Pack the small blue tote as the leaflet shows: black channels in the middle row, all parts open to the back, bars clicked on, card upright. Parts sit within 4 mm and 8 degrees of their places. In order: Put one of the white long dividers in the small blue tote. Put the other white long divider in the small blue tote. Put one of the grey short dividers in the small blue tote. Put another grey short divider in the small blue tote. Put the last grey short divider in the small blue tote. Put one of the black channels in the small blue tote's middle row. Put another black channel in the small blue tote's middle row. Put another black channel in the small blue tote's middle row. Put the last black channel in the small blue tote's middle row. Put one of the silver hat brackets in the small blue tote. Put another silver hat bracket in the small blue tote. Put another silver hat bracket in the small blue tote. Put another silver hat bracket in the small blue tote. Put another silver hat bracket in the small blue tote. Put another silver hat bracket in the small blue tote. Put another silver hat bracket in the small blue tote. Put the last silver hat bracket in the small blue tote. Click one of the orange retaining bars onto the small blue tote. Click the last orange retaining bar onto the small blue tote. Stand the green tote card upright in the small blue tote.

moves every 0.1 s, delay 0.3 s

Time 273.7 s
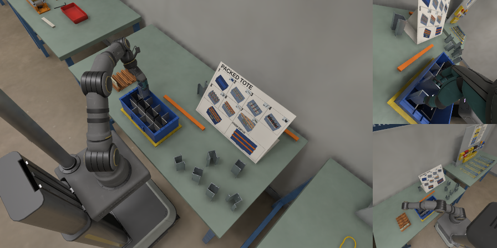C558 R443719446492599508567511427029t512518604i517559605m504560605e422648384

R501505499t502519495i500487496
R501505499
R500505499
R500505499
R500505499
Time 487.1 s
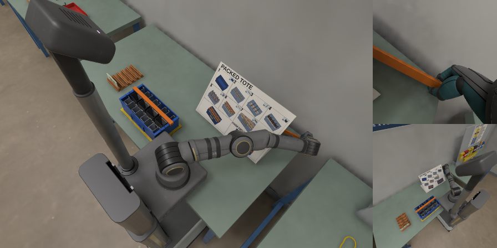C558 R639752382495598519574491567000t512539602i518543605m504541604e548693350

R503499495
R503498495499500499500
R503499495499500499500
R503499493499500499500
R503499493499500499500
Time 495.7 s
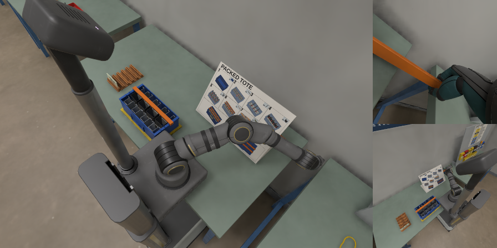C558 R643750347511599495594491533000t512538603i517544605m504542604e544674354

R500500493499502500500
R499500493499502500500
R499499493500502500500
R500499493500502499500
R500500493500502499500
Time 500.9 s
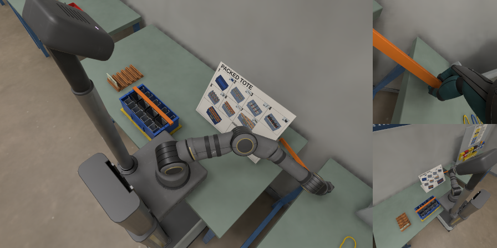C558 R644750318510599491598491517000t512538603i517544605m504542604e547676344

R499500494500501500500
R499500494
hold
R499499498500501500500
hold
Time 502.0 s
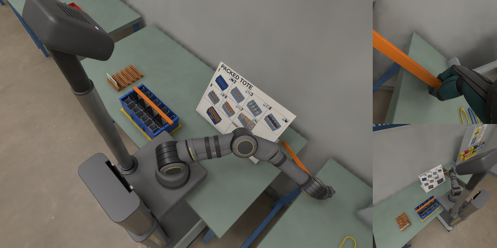C558 R643750314510599491599491513000t512538603i517544605m504542604e547676342

R492499495500503499500
R489499493501504499500
R486500491501505500500
R485500491501505500500
R484500491501505500500
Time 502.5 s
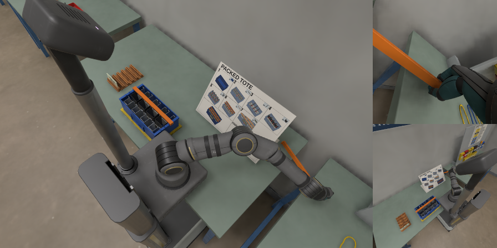C558 R641750312510599490599491511000t512538603i517544605m504542604e547675343

R485499491501506500500
R484499492501506501500
R484499493501506501500
R483500494501506500500
R483500494501506500500
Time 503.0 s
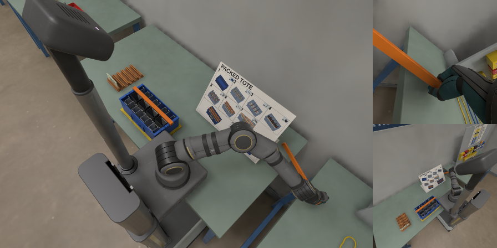C558 R634750308510599491599490502000t512538603i517544605m504542604e545669344

R482500495500506500500
R481500495500506500500
R481499496500507500500
R481499497500507500500e493491509
R482499497500507501500
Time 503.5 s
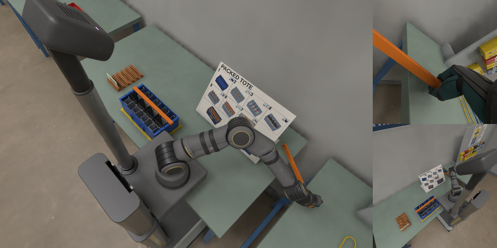C558 R627750306509599492599490494000t512538603i517544605m504542604e543664345

R482500498500506501500
R482500498500507500500
R481501499500507500500
R481501500500507500500
R481501501500507500500
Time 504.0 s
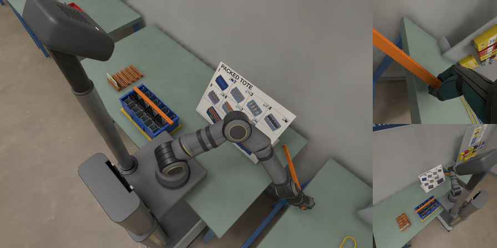C558 R618750304508599491598491483000t512538603i517544605m504542604e539659348

R482501501500507500500
R482500502500507500500
R481500503500507501500
R481500504500508501500
R481501504500508501500
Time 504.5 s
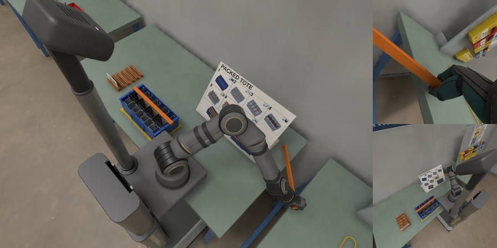C558 R610750304508599490596490472000t512538603i517544605m504542604e536657353

R480501505500508500500
R480501505500507500500
R481500505500507500500
R482500504499507500500
R482499505499507500500
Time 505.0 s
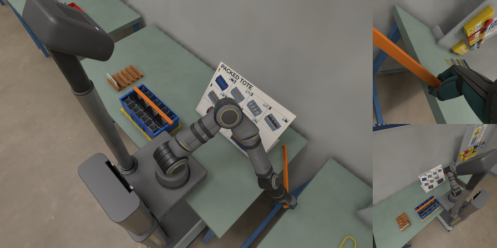C558 R602751306506599490592491461000t512538603i517544605m504542604e533655359

R482499506500507500500
R483499507500507500500
R483500507500507500500
R483500507500507501500
R483500508500507501500
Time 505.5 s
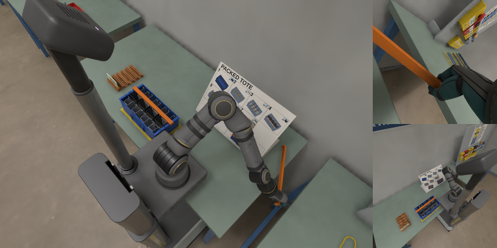C558 R593751308505599489587490452000t512538603i517544605m504542604e528654366

R483500508500507500500
R483500509500507500500e487501515
R484499509500507500500e486501514
R485498509500506501500
R486499509500506500500
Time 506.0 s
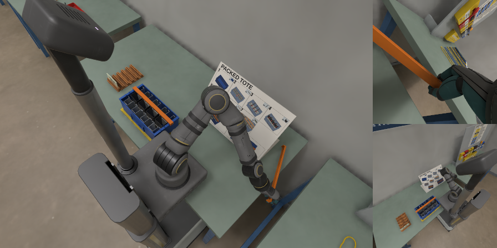C558 R586751312504599488582490444000t512538603i517544605m504542604e523653371

R486500510500506500500
R485501511500507500500
R485501511500507501500
R485500512500507501500
R487500512500506500500
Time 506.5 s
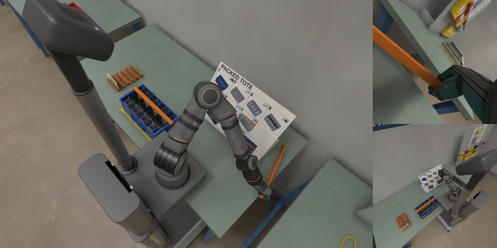C558 R579750316503599488576490435000t512538603i517544605m504542604e516653376

R487500513500506500500
R487500513500506500500
R487500513500507500500e488492499
R487501512500506501500e490492497
R489501510500505500500e493492496
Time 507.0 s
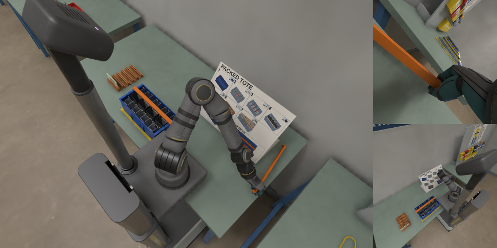C558 R573750321502599488569490429000t512538603i517544605m504542604e510651379

R492500508500504500500e494493496
R495500506500503500500
R496500504
R498500502
hold
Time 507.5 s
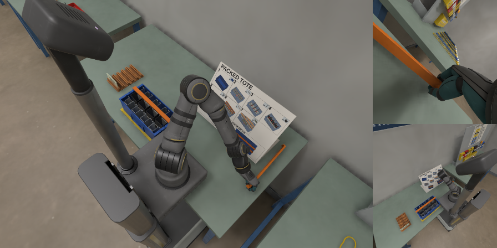C558 R568751326501599488563490423000t512538603i517544605m504542604e506647378

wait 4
R501500499
hold
hold
R501500500
hold
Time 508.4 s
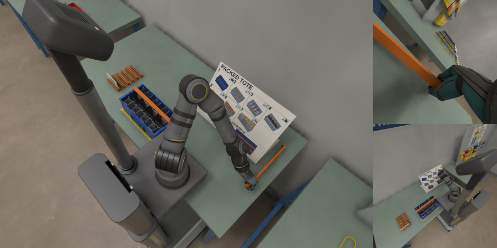C558 R567751327500599488562490422000t512538603i517544605m504542604e505647378

hold
B495500500
B483499500
B468498500
B460498499
B462499499
B474499500
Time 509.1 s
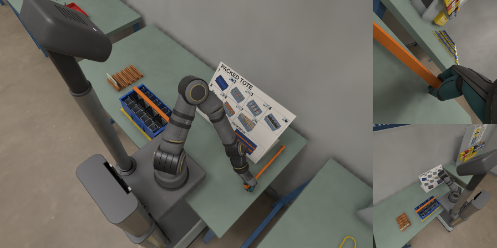C558 R564751325500599488562490422000t512538603i517544605m504542604e503647376

B487499500
B487500500
B476501500
B462501500
B450501500
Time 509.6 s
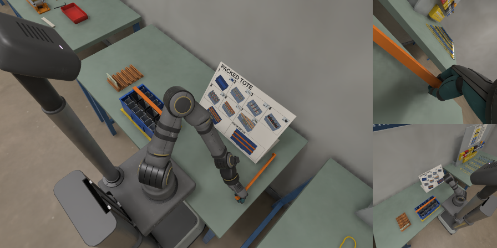C558 R554751314500599488562490422000t512538603i517544605m504542604e493647365

B441501501
B436501501
B434501501
B436501500
B442501500
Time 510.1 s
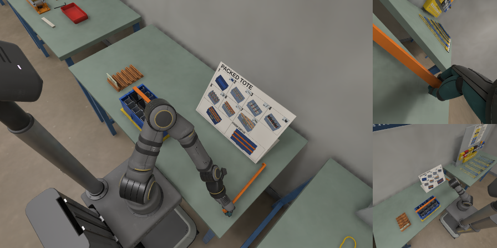C558 R537751299500599488562490422000t512538603i517544605m504542604e478647352

B450501500
B461501501
B474500500
hold
hold
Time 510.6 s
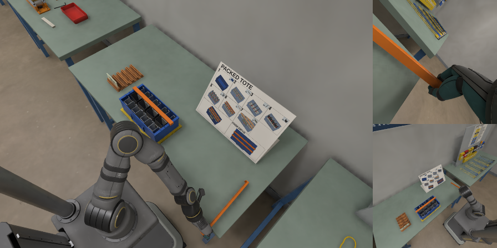C558 R514751279500599488562490422000t512538603i517544605m504542604e455647331

hold
hold
hold
hold
hold
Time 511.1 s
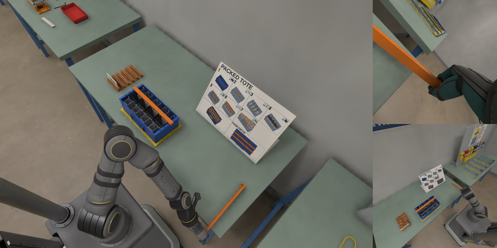C558 R512751276500599488562490422000t512538603i517544605m504542604e450647327

R501500500
R502500501 B498500500
R504500503 B496500500
R505499504 B494500500
R507499506 B492500500
R508500508 B490500500
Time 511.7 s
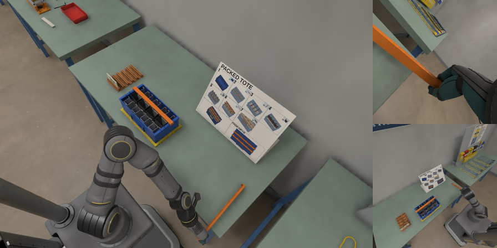C558 R512751276500599488562490422000t512538603i517544605m504542604e450647327

R509500509 B489500500
R511500510 B488500500
R513500511 B486500500
R514499512 B485500501
R514499512 B484500501
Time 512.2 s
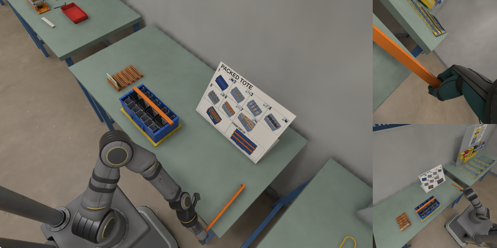C558 R511751276500599488562490422000t512538603i517544605m504542604e448646323

R514500513 B483500500
R515500514 B483500500
R515500514 B483500500
R515499514 B483500500
R515500514e506505502 B483500500
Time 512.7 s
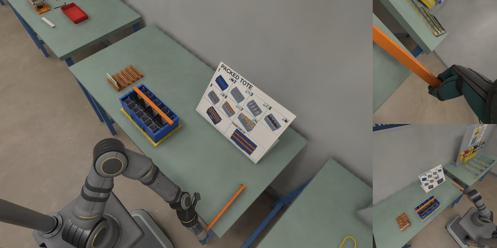C558 R511751276500599488562490422000t512538603i517544605m504542604e445646316

R514499513 B484500500
R514500513 B485500500
R513500511 B486500501
R512500511 B487500501
R510500509 B488500500
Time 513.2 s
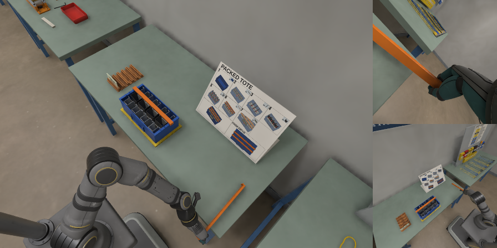C558 R512751276500599488562490422000t512538603i517544605m504542604e442648310

R509500508 B490500500
R507500507 B492500500
R507499506 B494500500
R505500504 B496500500
B498500500
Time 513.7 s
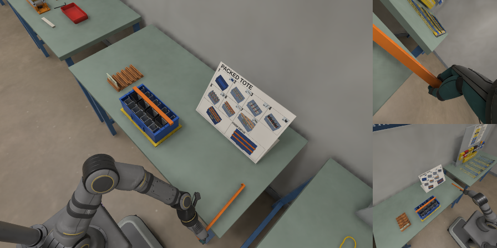C558 R512751277500599488562490422000t512538603i517544605m504542604e440650305

hold
hold
hold
Re504496492
Re508493485
Re511491480
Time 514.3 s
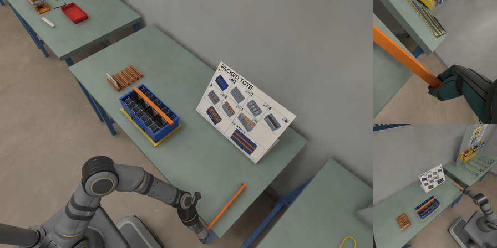C558 R512751277500599488562490422000t512538603i517544605m504542604e439650304

Re510492480
hold
hold
hold
hold
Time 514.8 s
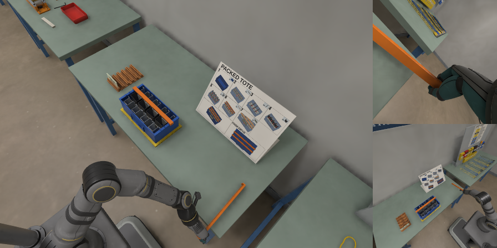C558 R512751277500599488562490422000t512538603i517544605m504542604e442648298

R500500500500500499500
R500500500499499497500
R500500500498499496500
R500500499497498495500
R500501499497498494500
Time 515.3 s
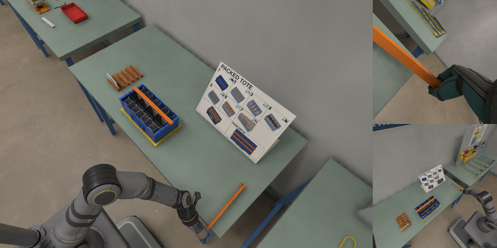C558 R512751277501599488562490422000t512538603i517544605m504542604e443647297

R500501498496498493500
R500501499496498492500
R499501498496498492500
R499500499496497491500
R499501499496497491500
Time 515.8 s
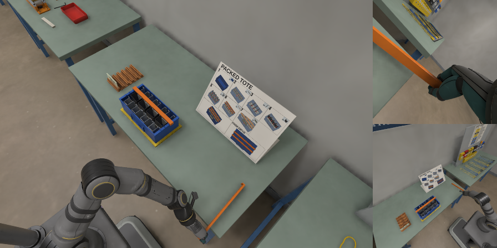C558 R512751276510598483563481425000t512538603i517544605m504542604e440649301

R499501499496497491500
R499502499496497492500
R499502499496497492500
R499501499496497492500
R500501499496498491500
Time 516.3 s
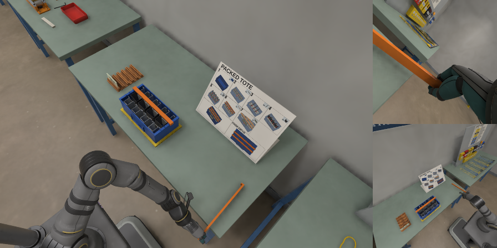C558 R512752276523595478563468429000t512538603i517544605m504542604e435653310

R499501499495498491500
R499501500495497491500
R499501500495497492500
R499501500496497492500
R499501500496497492500
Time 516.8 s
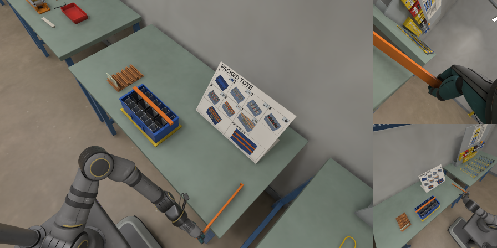C558 R512752275535590474561457433000t512538603i517544605m504542604e430661318

R500501500496497492500
R500501499496497492500t502506498i500494498
R501501499496497492500
R500500499495497492500t502507498
R500500500495497492500i499493497m500498499
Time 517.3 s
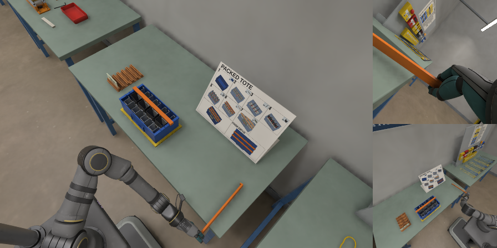C558 R512752275548582470557444440000t512538603i517544605m504542604e425670324

R499500500495496492500t502508497
R499501500495496492500
R499501499495497492500t502509496i500492497
R500502500495497493500
R500502499494497493500m500497499
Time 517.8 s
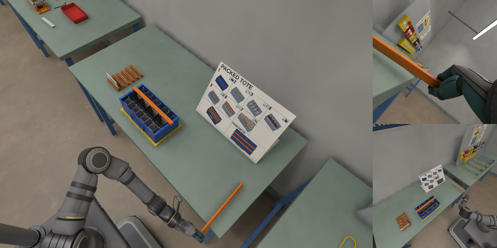C558 R512752275559573467553433447000t512539603i517544605m503542604e421679327

R500502499494497493500t502509496i499491496
R500501499495497493500
R500501499496498494500t502510496i498491496
R500501500496498495500
R500501500497498496500i498491496
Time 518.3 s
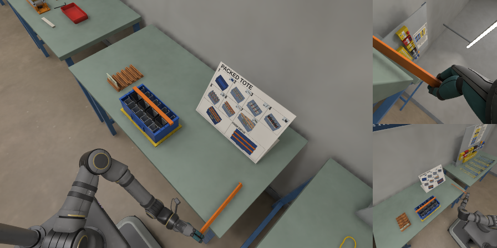C558 R512753275568564464548424455000t512539603i519544605m503541604e418688329

Rt503511495m501497498
R501500499499499498500t503512495i499490496
hold
hold
R500500500t503513494i499489495m500496498
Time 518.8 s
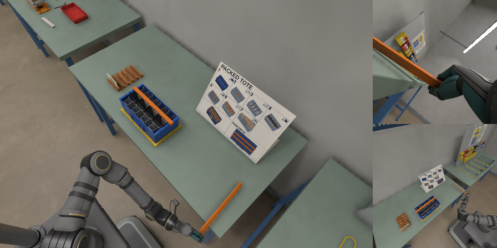C558 R512753275574557463543419461000t512539603i517544605m503541604e417693329

Ri499488495
hold
Rt503514493i500488494
R501500499499500500500i500487494
R501500499499500499500t504515493
R501501499497500497500i501487494m501495498
R501501500497499496500i503486494
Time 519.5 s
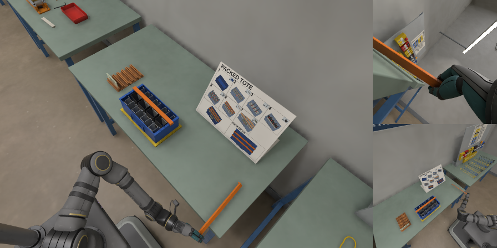C558 R512753275574556463542418461000t511540603i516544605m503541604e417694329

R500501500495499494500t504516492m501495497
R500501500495499493500
R500501500494499493500
R501502500494499493500
R501502500493499493500t502514493
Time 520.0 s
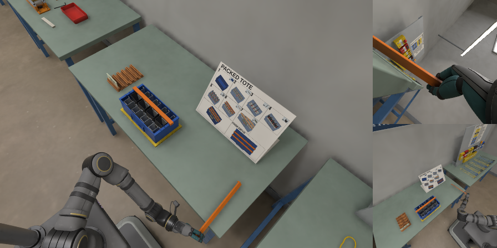C558 R513753275576552462540416464000t513541602i521542605m504541604e418697329

R500502500493499493500
R500502500494499493500
R500502499494499493500t503514493i494490495
R501502500494499492500
R501502500493499492500i494489495
